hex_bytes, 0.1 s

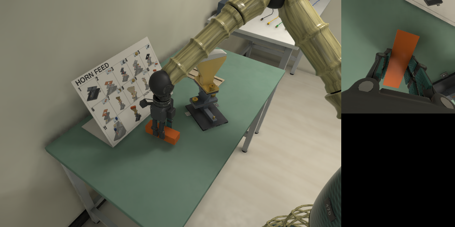R -24 721 636, 0 100 0, 50 1 87, 41. Base. Camera 781, 1 70 71, 100 -1 0

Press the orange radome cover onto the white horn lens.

76D84C6CB7EF818760B9E800800800
